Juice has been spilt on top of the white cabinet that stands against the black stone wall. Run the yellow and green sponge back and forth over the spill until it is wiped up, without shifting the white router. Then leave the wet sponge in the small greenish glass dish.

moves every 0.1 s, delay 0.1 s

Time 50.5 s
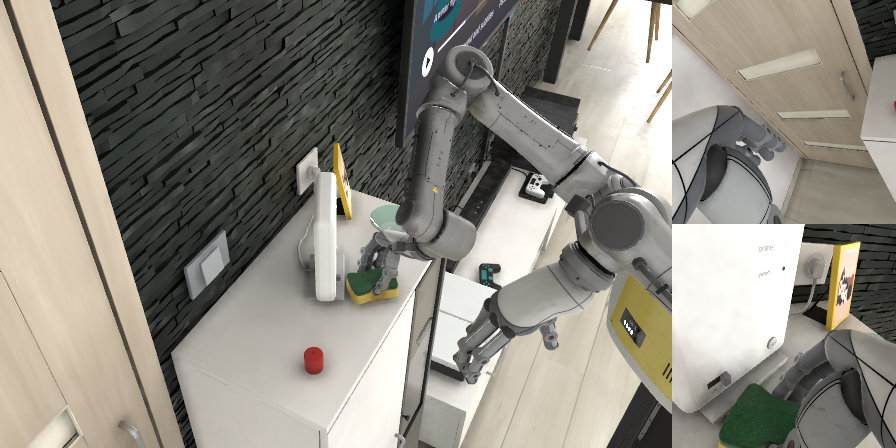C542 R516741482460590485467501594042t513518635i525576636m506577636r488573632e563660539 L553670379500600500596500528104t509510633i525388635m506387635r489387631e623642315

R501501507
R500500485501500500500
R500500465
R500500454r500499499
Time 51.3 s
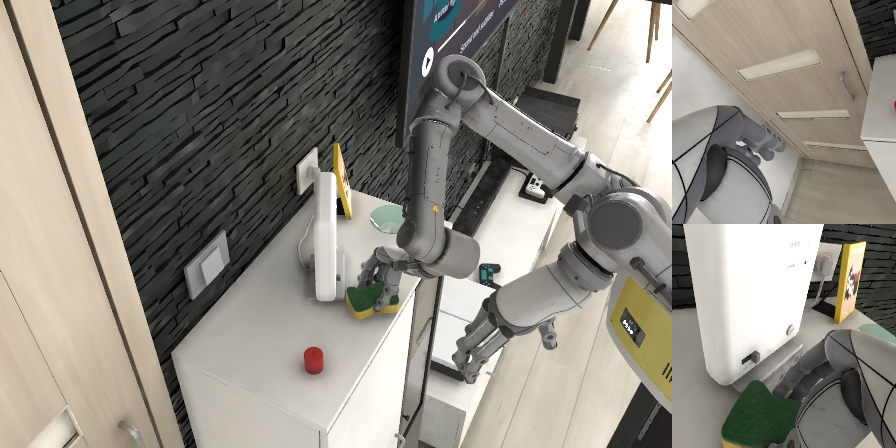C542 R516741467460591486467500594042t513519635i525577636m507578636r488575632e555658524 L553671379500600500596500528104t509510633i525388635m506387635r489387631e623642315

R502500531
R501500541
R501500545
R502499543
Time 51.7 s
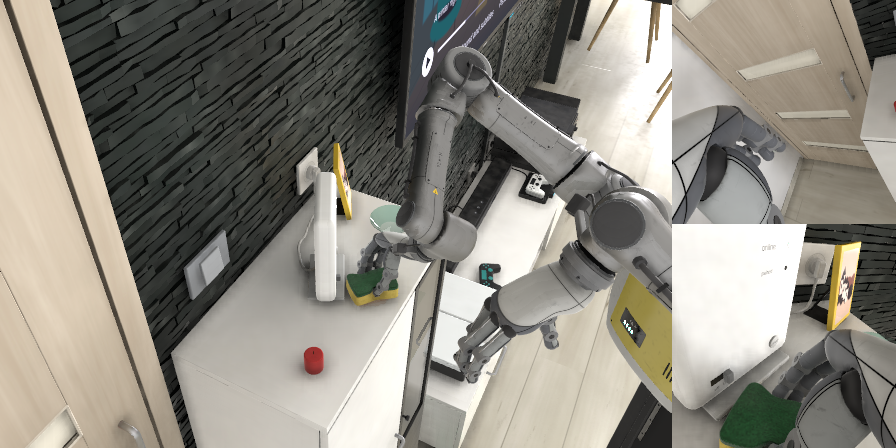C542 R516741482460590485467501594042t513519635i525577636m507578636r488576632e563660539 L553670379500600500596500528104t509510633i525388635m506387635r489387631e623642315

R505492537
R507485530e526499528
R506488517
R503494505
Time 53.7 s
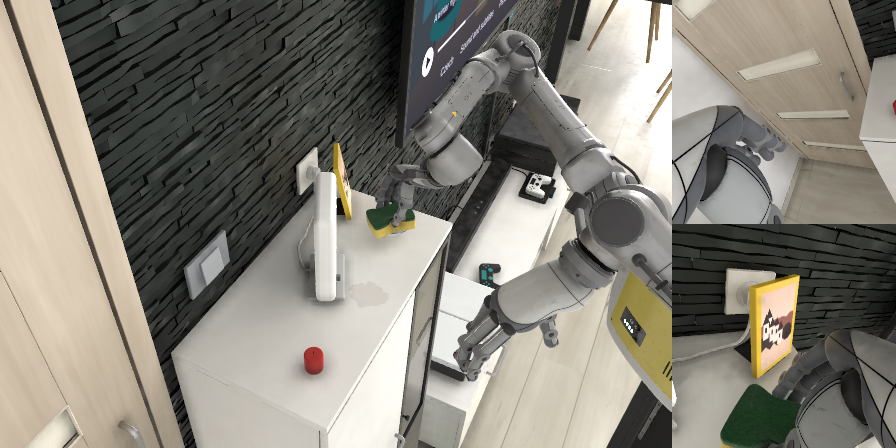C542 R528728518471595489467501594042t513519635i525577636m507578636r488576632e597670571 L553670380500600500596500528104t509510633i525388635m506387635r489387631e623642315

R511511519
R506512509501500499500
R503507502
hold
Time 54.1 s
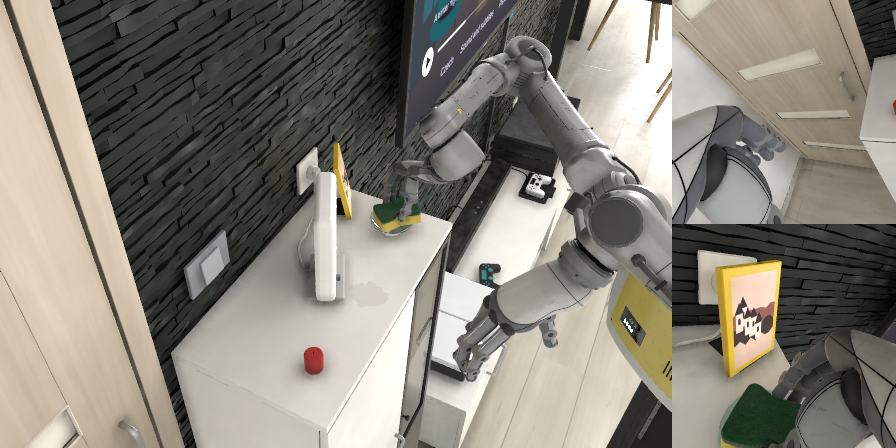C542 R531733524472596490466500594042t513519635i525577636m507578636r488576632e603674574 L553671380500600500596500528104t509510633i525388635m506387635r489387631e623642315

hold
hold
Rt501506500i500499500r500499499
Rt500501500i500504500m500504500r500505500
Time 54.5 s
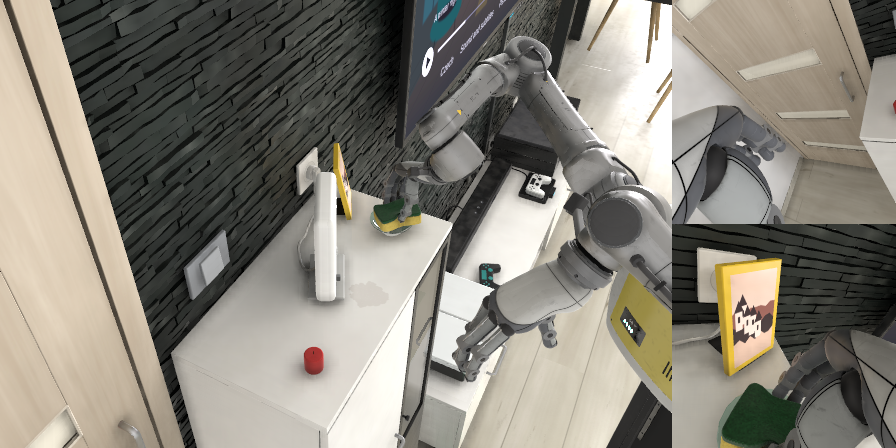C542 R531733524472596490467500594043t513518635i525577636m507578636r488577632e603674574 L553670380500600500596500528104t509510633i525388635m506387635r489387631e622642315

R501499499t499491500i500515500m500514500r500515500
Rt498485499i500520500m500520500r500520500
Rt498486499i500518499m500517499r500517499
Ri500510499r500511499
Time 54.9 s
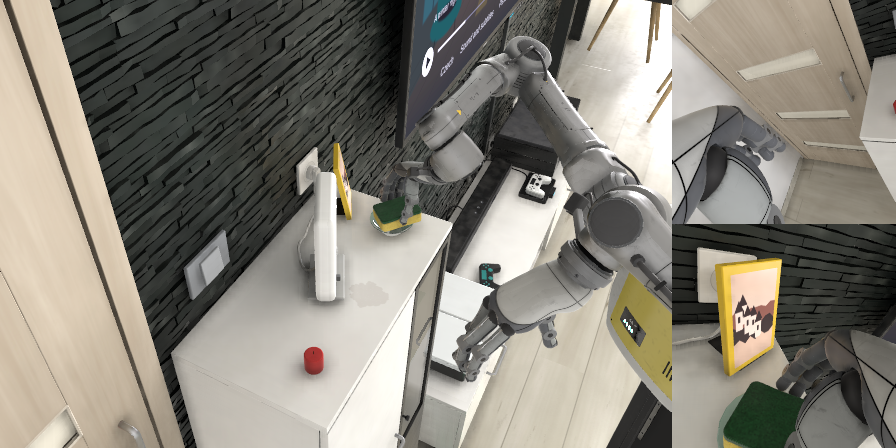C542 R531733524472596490467500594075t511505634i525597636m507597636r488596632e603674574 L553671380500600500596500528104t509510633i525388635m506387635r489387631e622642315

Ri500503499m500503499r500504499
Rt500499500
R502497499
R502490499t500501500
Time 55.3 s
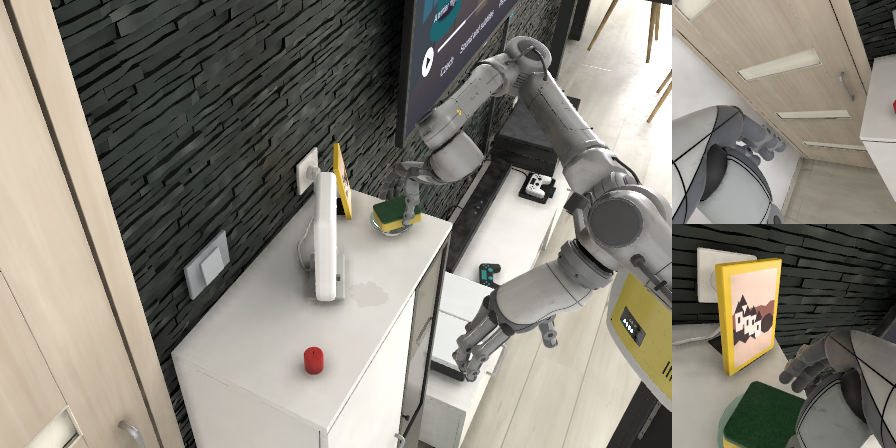C542 R531732524472596490467500594082t511502634i525600635m507600635r488600631e603674574 L553671380500600500596500528104t509510633i525388635m506387635r489387631e622642315

R501480499
R501470499
R502462499
R502458499
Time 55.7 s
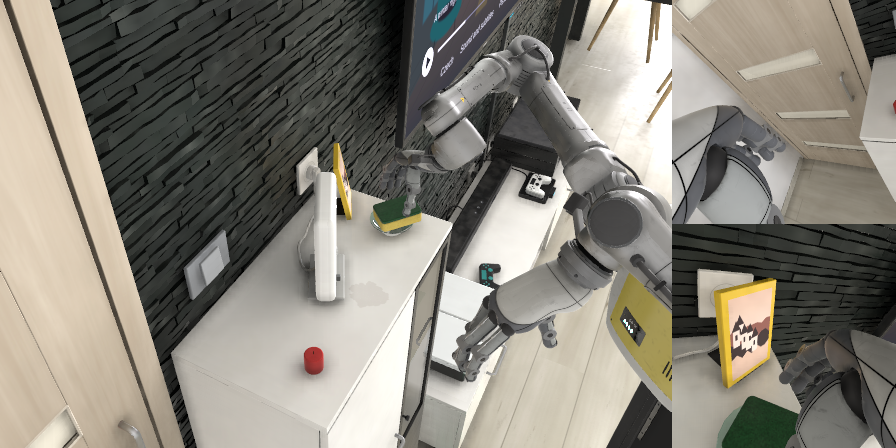C542 R531721524472596490467500594081t511502634i525600635m507600635r488600631e604673575 L553671380500600500596500528104t509510633i525388635m506387635r489387631e622642315

R502458499
R501462499
R501470499
R501483499
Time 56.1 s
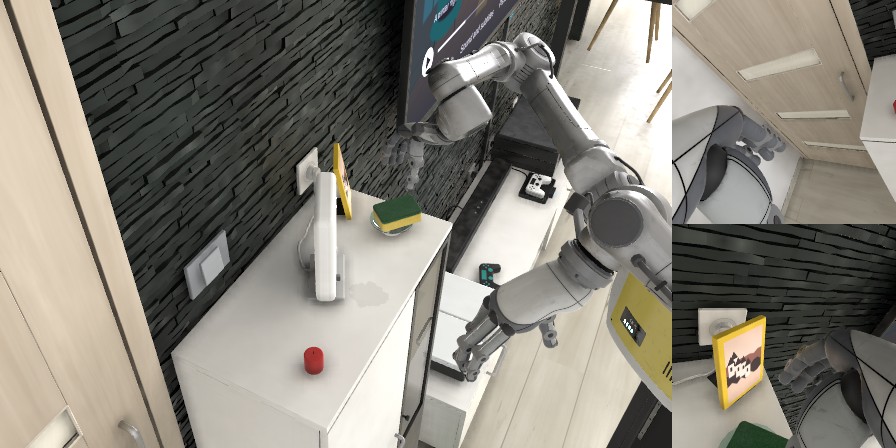C542 R531705524472596490467500594081t511502634i525600635m507600635r488600631e603671574 L553671380500600500596500528104t509510633i525388635m506387635r489387631e622642315

hold
hold
R502499500
hold
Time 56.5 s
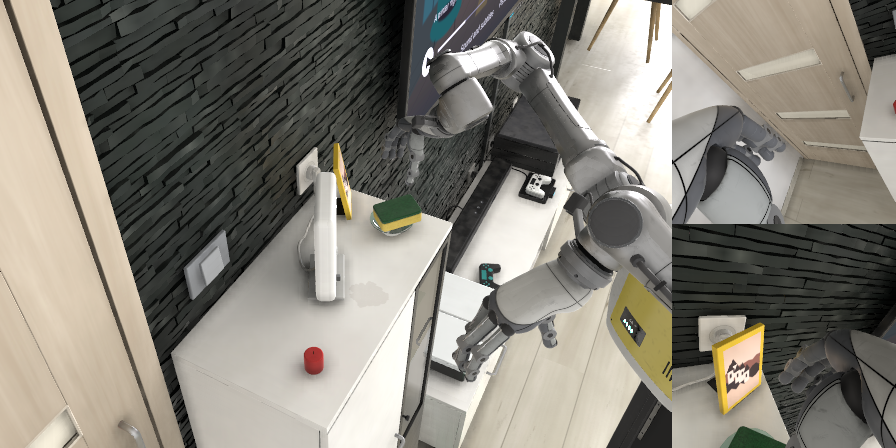C542 R531704524473596490467500594081t511502634i525600635m507600635r488600631e603671573 L553671380500600500596500528104t509510633i525388635m506387635r489387631e622642315

hold
hold
hold
hold
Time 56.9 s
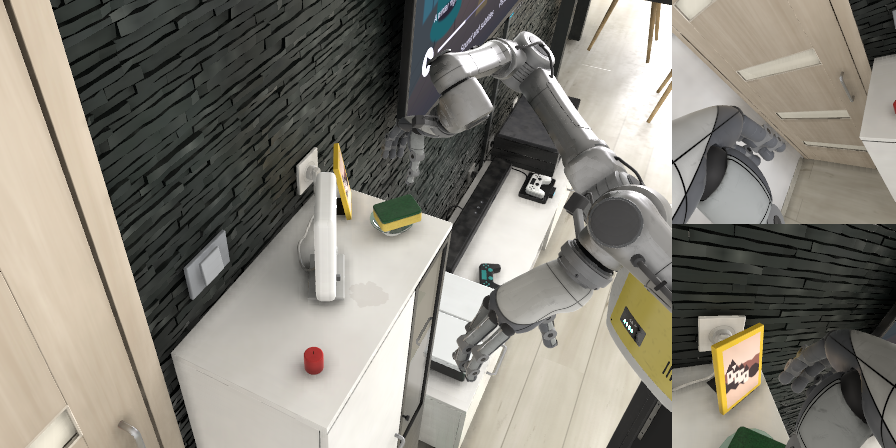C542 R531704524472596490467500594081t511502634i525600635m507600635r488600631e603671573 L553671380500600500596500528104t509510633i525388635m506387635r489387631e622642315

hold
hold
hold
hold
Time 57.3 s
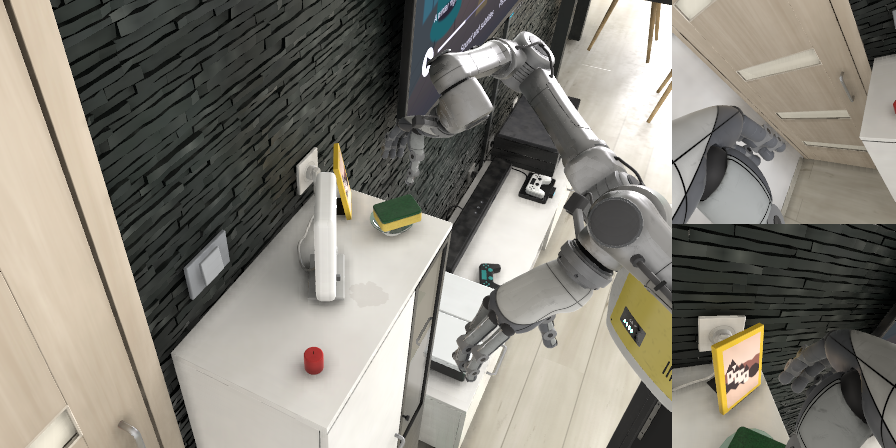C542 R531704524472596490467500594081t511502634i525600635m507600635r488600631e603671573 L553671380500600500596500528104t509510633i525388635m506387635r489387631e622642315

hold
hold
hold
hold
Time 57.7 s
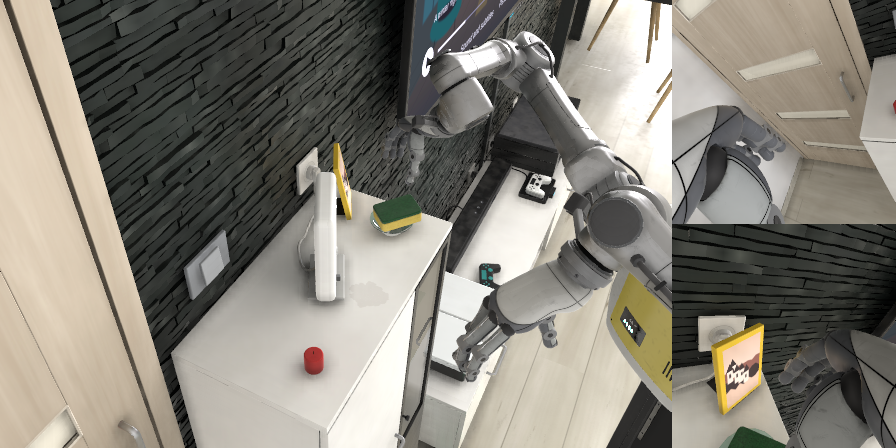C542 R531704524472596490467500594081t511502634i525600635m507600635r488600631e603671573 L553671380500600500596500528104t509510633i525388635m506387635r489387631e622642315

done
